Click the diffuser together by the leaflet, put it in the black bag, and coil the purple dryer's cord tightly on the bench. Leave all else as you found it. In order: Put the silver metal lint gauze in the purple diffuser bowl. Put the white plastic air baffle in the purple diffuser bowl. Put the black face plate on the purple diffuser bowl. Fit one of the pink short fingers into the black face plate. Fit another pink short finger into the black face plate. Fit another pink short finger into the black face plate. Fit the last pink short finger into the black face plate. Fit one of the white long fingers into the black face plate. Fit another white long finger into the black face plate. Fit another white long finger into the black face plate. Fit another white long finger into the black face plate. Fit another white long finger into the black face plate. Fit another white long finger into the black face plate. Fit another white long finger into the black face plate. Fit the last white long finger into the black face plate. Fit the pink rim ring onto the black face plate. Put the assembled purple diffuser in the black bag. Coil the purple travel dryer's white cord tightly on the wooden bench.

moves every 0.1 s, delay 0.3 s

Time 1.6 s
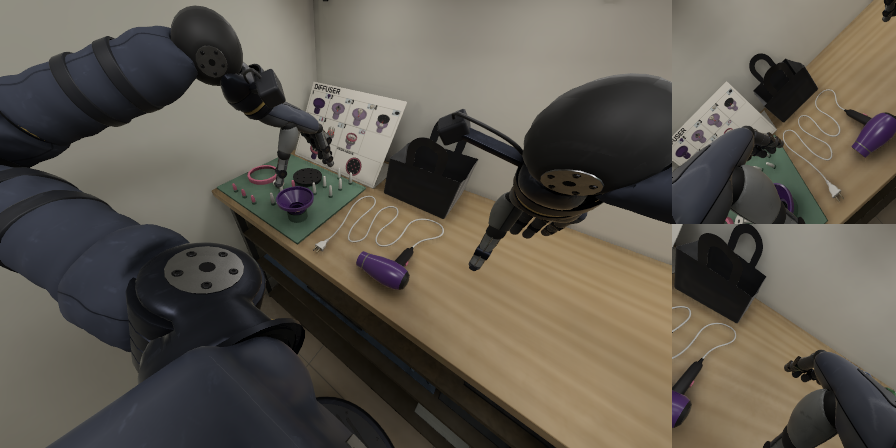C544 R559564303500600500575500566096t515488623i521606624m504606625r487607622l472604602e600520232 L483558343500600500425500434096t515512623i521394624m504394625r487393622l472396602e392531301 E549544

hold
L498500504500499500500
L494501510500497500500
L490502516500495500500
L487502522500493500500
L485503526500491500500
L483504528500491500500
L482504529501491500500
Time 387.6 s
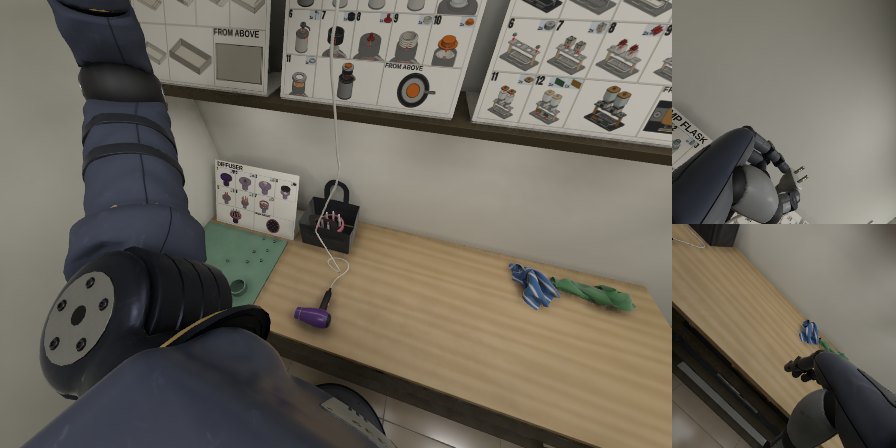C549 R635640206500600500512500599096t515488623i521606624m504606625r487607622l472604602e615518165 L495441350598483492495513401012t515472624i515435625m507455563r490457556l478458550e422530336 E537549

R500500500 B500500441
B500500452
B500500465
R499499501 B500500479
R499499502 L497500501
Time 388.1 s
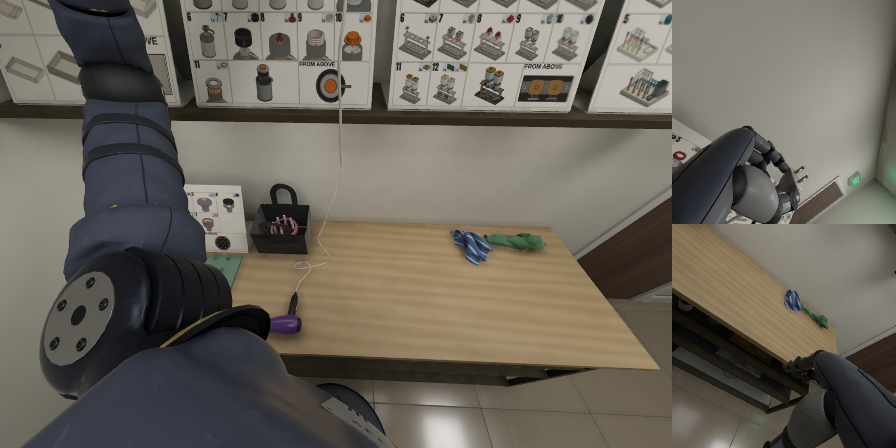C549 R635640206500600500512500599096t515488623i521606624m504606625r487607622l472604602e615518165 L495441350598483492495513401012t515472624i515435625m507455563r490457556l478458550e422530336 E537549

L496500501
hold
hold
hold
hold
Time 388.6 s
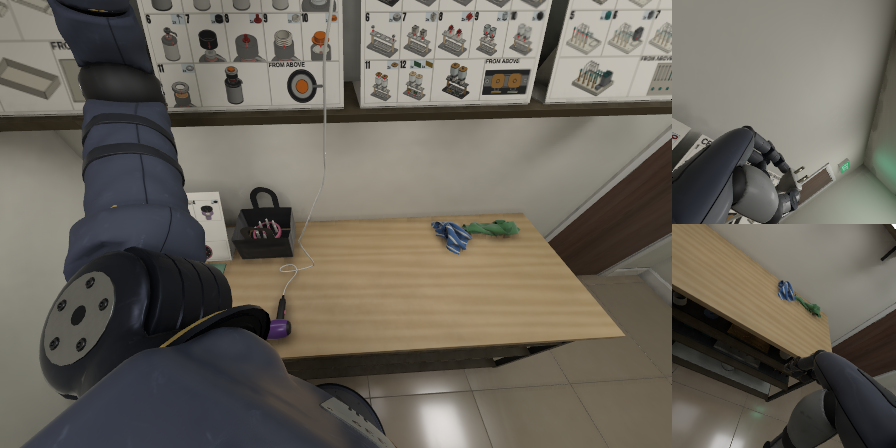C549 R635640207500600500512500599096t515488623i521606624m504606625r487607622l472604602e616518165 L495441350598483492495513401012t515472624i515435625m507455563r490457556l478458550e422530336 E537549

hold
hold
hold
L499499500
L499495498501500499500
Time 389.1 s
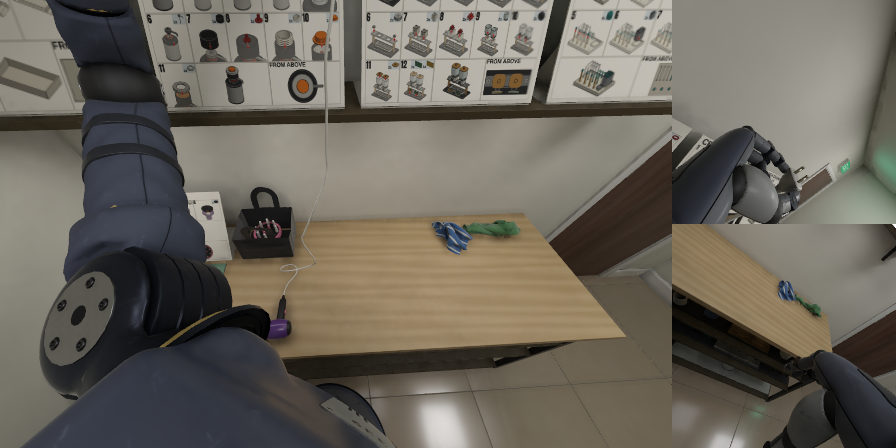C549 R635640207500600500512500599096t515488623i521606624m504606625r487607622l472604602e616518165 L494441350598483492495513401012t515472624i515435625m507455563r490457556l478458550e422530336 E537549

L499490496501499498500
L499484494502499497500
L499481492503499497500
L498478491503498496500
L498477491503498495500
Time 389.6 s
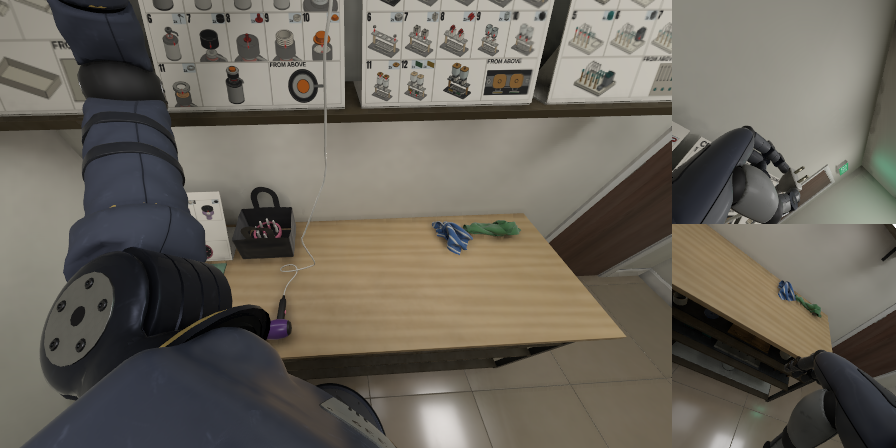C549 R635640207500600500512500599096t515488623i521606624m504606625r487607622l472604602e616518165 L494439350598482493495514401012t515472624i515435625m507455563r490457556l478458550e423529336 E537549

L498477490504498495500
L497476490504498495500
L497476490503498495500
L498476490503499495500
L499475490503499495500
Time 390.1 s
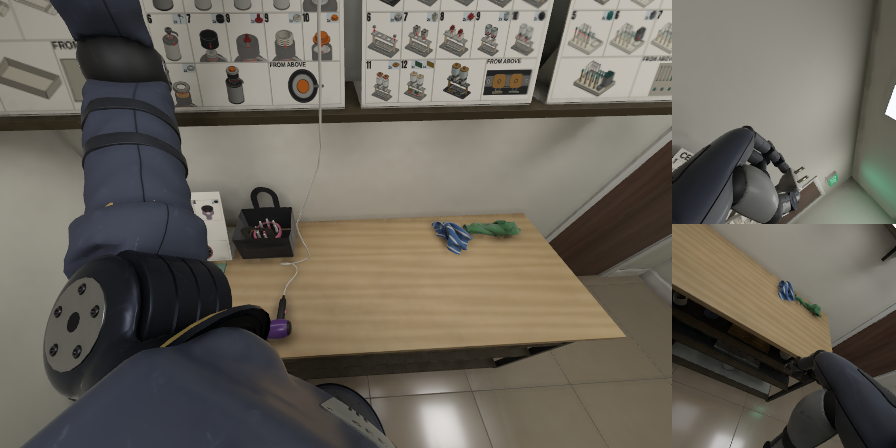C549 R635640207500600500512500599096t515488623i521606624m504606625r487607622l472604602e616518165 L493427345597475494499520402012t515472624i515435625m507455563r490457556l478458550e428522336 E537549

L499475490504498495500e507484495
L498475491504498495500
L497475491503498495500
L498475491503498495500
L498476491503498495500
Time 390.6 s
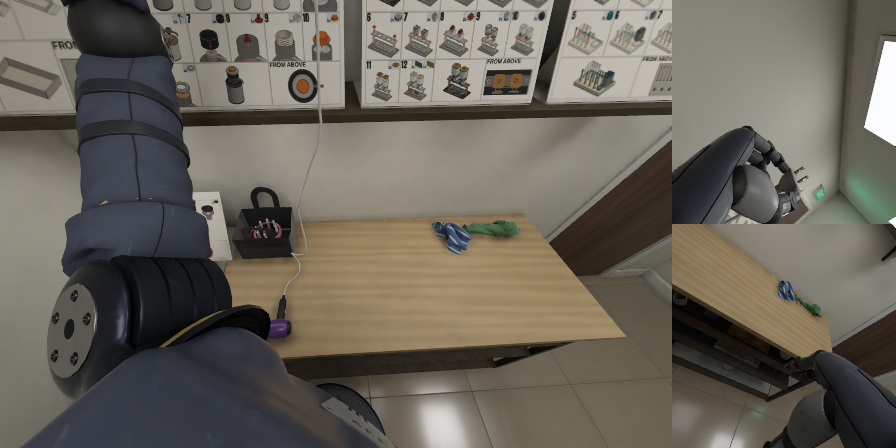C549 R635640207500600500512500599096t515488623i521606624m504606625r487607622l472604602e616518165 L492413340594467495504526404012t515472624i515435625m507455563r490457556l478458550e433514334 E537549

L498476491504498495500
L498476491504498495500
L497476491503499495500
L497476491503499495500
L497476491503498495500
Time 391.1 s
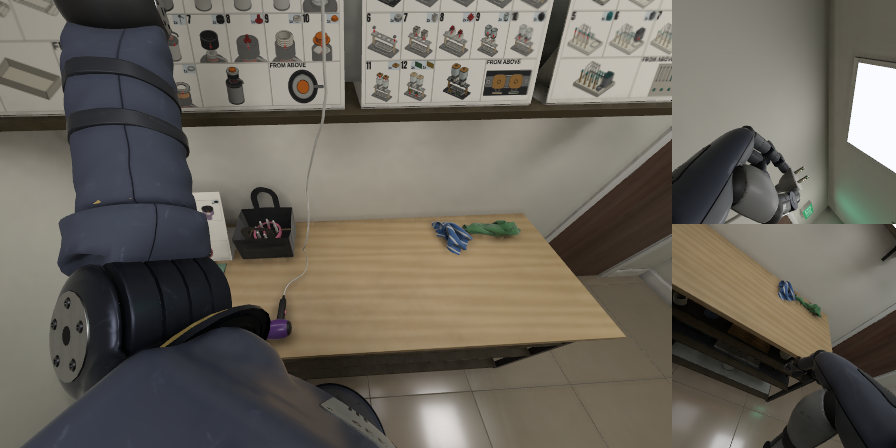C549 R635640207500600500512500599096t515488623i521606624m504606625r487607622l472604602e616518165 L491400335591459496510532406011t515472624i515435625m507455563r490457556l478458550e438506331 E537549

L498476491503498495500e506485488
L499479491503498496500
L498482492503499497500
L498487494502499497500
L499492497
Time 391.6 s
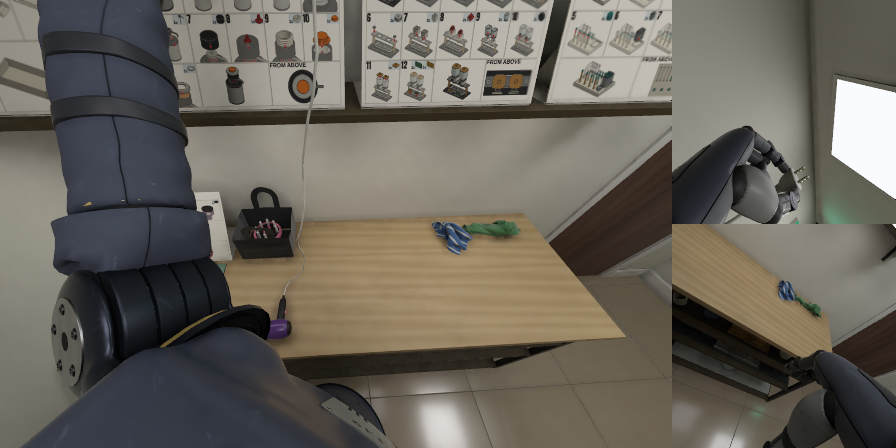C549 R635640207500600500512500599096t515488623i521606624m504606625r487607622l472604602e616518165 L490386330588452496516536408011t515472624i515435625m507455563r490457556l478458550e443498325 E537549

L499496499
L499499500501500499500
hold
hold
hold
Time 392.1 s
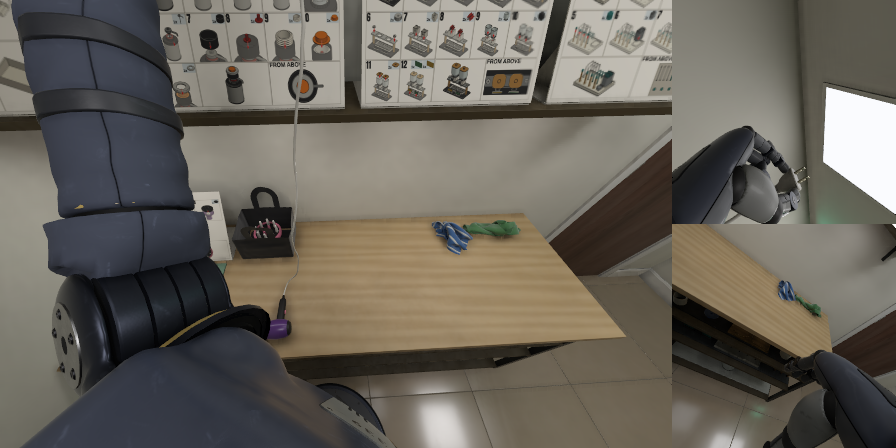C549 R635640207500600500512500599096t515488623i521606624m504606625r487607622l472604602e616518165 L489380328586449496518538410011t515472624i515435625m507455563r490457556l478458550e445493322 E537549

hold
hold
hold
hold
hold
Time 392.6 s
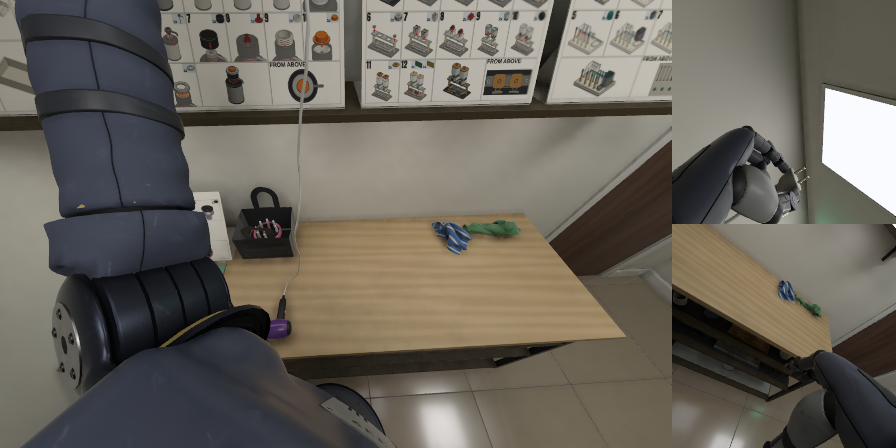C549 R635640207500600500512500599096t515488623i521606624m504606625r487607622l472604602e616518165 L489380328586449495519539410011t515472624i515435625m507455563r490457556l478458550e446494322 E537549

hold
hold
Lt500490497i502512496
hold
hold
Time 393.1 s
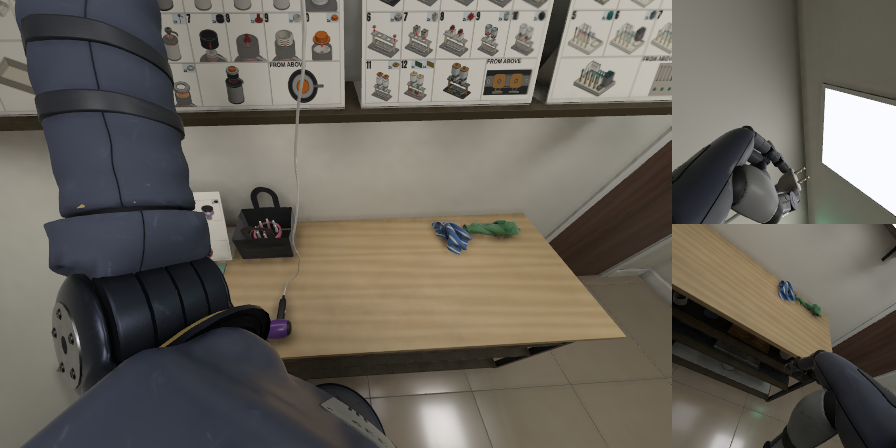C549 R635640207500600500512500599096t515488623i521606624m504606625r487607622l472604602e616518165 L489380328586449495519539410012t515472624i515435625m507455563r490457556l478458550e446494323 E537549

hold
hold
hold
Lt501488497i501510497
hold
